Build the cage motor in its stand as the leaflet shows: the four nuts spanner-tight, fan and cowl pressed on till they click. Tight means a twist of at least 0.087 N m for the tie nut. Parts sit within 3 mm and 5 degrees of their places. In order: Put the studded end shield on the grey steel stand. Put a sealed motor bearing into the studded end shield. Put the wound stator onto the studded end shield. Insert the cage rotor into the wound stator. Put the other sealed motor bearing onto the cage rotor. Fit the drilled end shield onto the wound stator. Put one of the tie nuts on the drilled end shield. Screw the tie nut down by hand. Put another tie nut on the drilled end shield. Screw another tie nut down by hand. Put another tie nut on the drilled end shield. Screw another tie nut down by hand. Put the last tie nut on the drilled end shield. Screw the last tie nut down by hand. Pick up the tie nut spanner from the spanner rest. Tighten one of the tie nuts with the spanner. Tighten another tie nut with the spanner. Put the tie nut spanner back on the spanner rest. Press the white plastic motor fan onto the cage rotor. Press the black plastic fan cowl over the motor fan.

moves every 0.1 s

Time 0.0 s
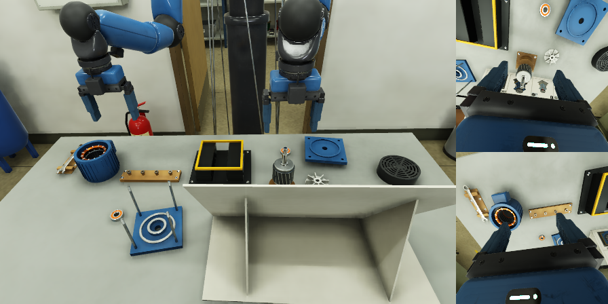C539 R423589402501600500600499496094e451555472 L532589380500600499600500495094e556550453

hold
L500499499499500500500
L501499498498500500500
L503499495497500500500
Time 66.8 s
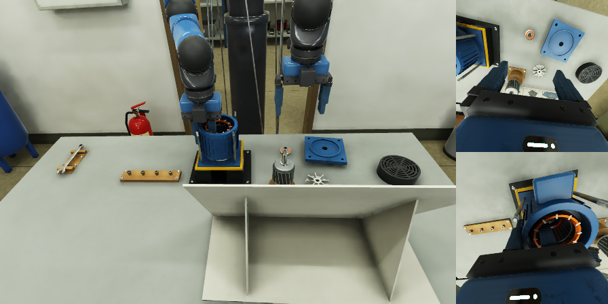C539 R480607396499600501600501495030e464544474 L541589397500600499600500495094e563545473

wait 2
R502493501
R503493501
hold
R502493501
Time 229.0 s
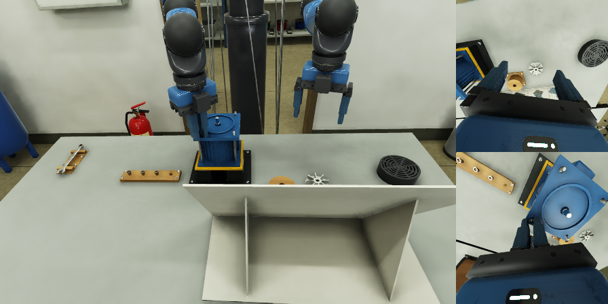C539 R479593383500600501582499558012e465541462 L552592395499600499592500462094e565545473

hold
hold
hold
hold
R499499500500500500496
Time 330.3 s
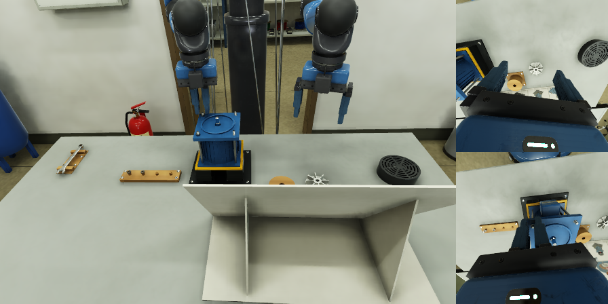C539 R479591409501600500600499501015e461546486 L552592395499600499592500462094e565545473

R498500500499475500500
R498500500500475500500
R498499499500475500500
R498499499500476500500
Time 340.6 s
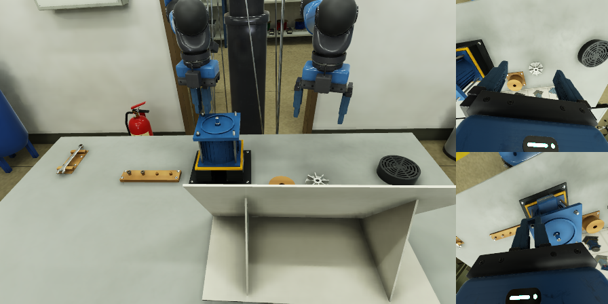C539 R480591409501600500597499477015e461546486 L552592395499600499592500462094e565545473

R498500500500475500500
R498500500500475500500
R498499500500475500500
R498499500500475500500
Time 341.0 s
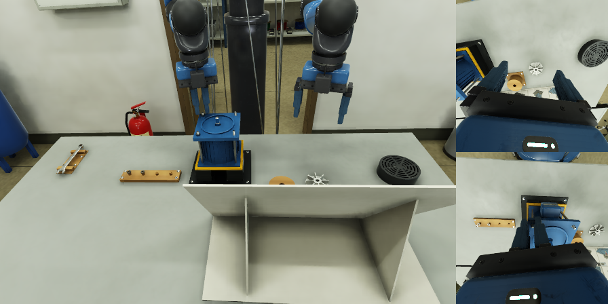C539 R479591409501600500598499521015e461546486 L552592395499600499592500462094e565545473

R498500500500475500500
R499500500500476500500
R499500500500476500500
R498500499500475500500
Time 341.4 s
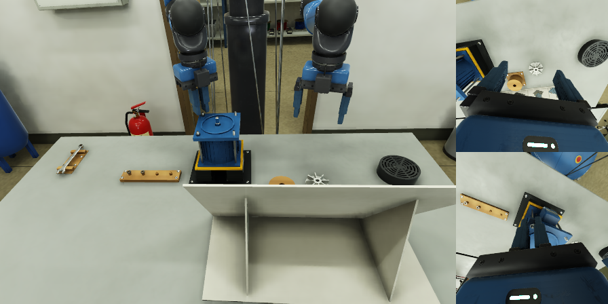C539 R478591409501600501583499556015e461546486 L552592395499600499592500462094e565545473

R498500499500475500500
R498500499500475500500
R499500499500475500500
R499499498499475500500
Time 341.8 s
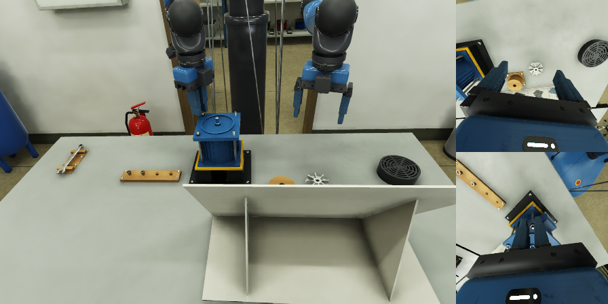C539 R477591408501600501556499583015e461546485 L552592395499600499592500462094e565545473

R499499498499475500500
R499500498500475501500
R500500498500476501500
R500500499500476500500
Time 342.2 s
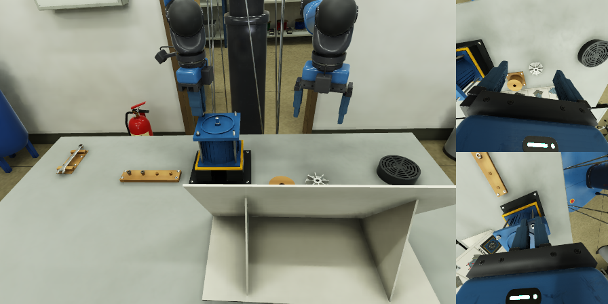C539 R477591407500600501521500598015e461546485 L552592395499600499592500462094e565545473

R500500499500475500500
R500499499500475500500
R500499498500475500500
R500499498500475500500
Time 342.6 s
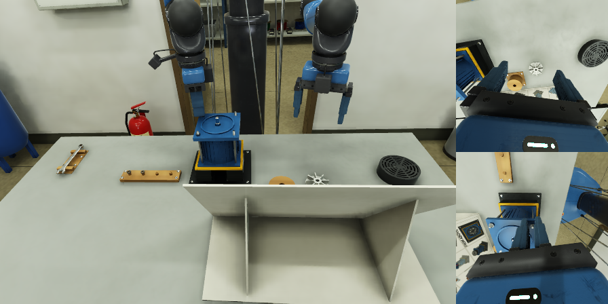C539 R477591407500600501482499598015e461546484 L552592395499600499592500462094e565545473

R501500498500475500500
R501500499500476500500
R501500499500481500500
R501500499500486500500
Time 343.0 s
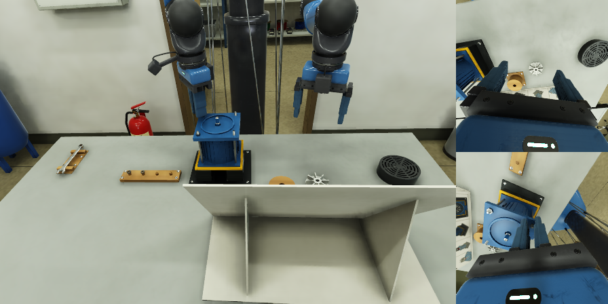C539 R477591406500600501449499586015e462546483 L552592395499600499592500462094e565545473

R500501500500492500500
R500503500500496500500
R500504500
R500503500
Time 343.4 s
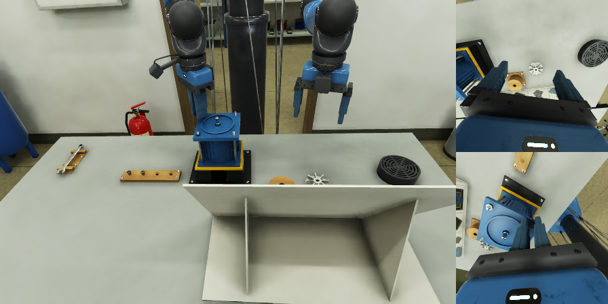C539 R477592406499600501442499582015e462546483 L552592395499600499592500462094e565545473

hold
hold
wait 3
R500501501
hold
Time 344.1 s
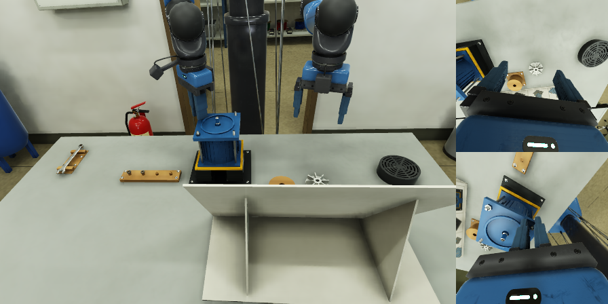C539 R477593406499600501442499582015e461546483 L552592395499600499592500462094e565545473

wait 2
R500499500500500500497
R500499500500500500496
hold
R500500500
R500500501500500500497
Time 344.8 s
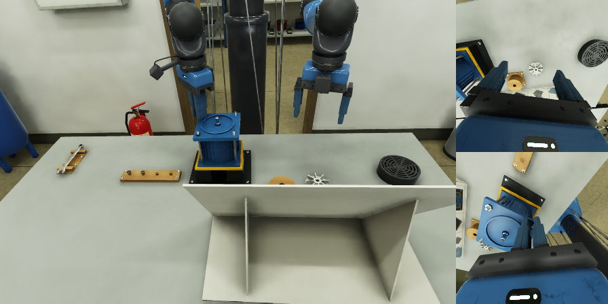C539 R477593406500600500442499582010e461546484 L552592395499600499592500462094e565545473

hold
R499500501
hold
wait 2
R499500501500505500500
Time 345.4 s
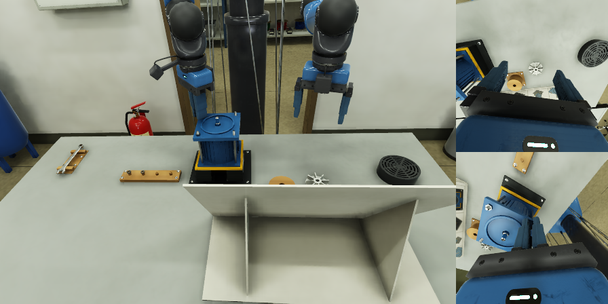C539 R477593406500600500442500582009e461546484 L552592395499600499592500462094e565545473

R499500501500510500500
R499500502500516500500
R499500502500521500500
R499500502501522500500
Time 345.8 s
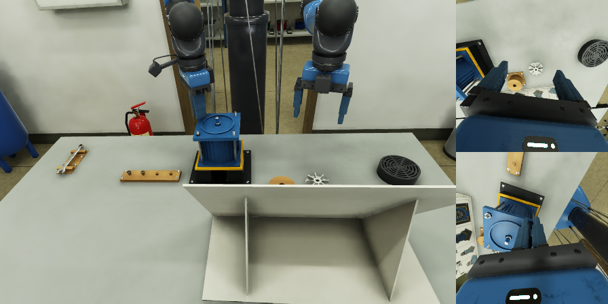C539 R477593406500600500463500593009e461546484 L552592395499600499592500462094e565545473

R499500502501522500500
R499500502500523500500
R499500502500523500500
R499500502500522500500
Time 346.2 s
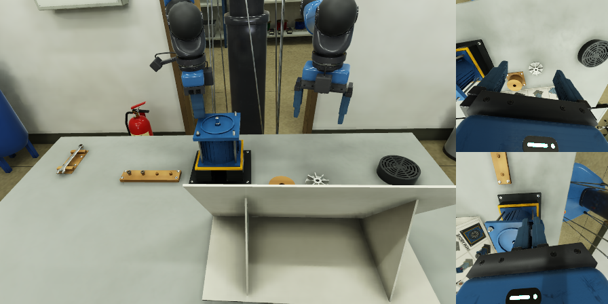C539 R477593407500600500493500600009e461546485 L552592395499600499592500462094e565545473

R500500503500522501500
R500500503500523501500
R500500502500523500500
R500499502501522500500
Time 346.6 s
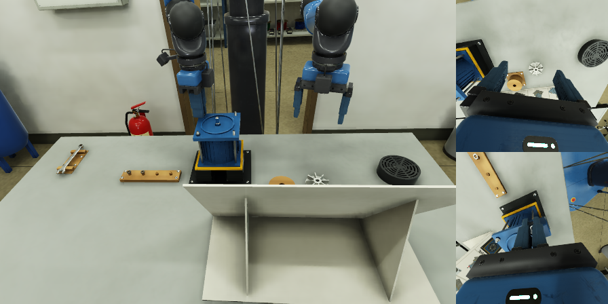C539 R477593408500600500532500595009e461546485 L552592395499600499592500462094e565545473

R500499502501522500500
R501499502500522500500
R501499502500522500500
R501499502500522500500
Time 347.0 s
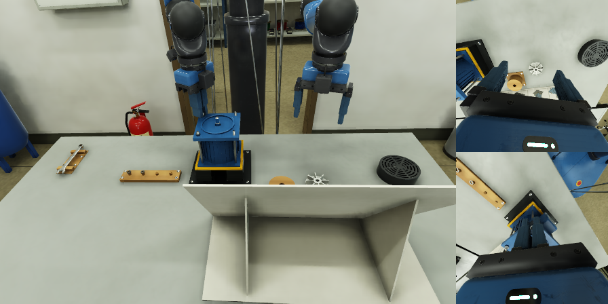C539 R477593408500600500558499581009e461546486 L552592395499600499592500462094e565545473

R501499502500522500500
R500499502500518500500
R500499502500512500500
R500499501500506500500
